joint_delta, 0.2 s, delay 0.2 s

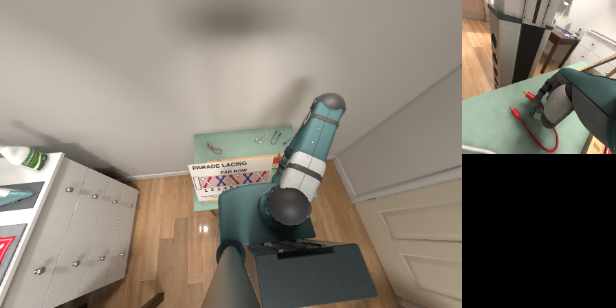R joints 34 74 109 39 -149, 224 -148 30, -29 -18 -94, -52 85 0, 0, tips 18 35 106, 20 49 108, 6 45 65. Torso joints 833. Base. Head -6 63. Camera 3 167 965, 45 -4 -89, -10 -100 0

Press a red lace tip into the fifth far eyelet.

R562376547596710500t500503499i501495497m500500500 B500500500
